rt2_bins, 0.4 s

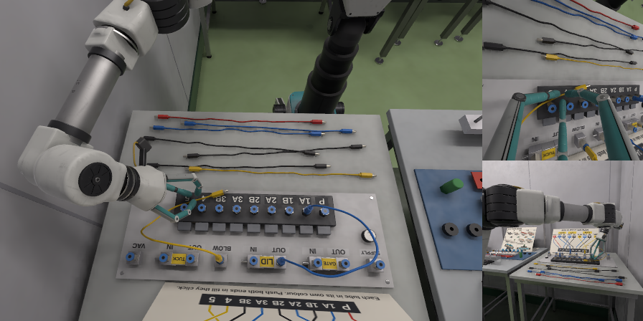R 567 -500 55, -17 37 -91, 52 82 24, 12, tips 0 -13 199, 10 6 199, -11 6 199. Base. Camera 762 -381 654, -43 0 -90, 3 100 -1

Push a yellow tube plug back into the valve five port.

0 127 128 126 129 128 128 238 128 128 128 128 128 128 128 128 128 128 128 128
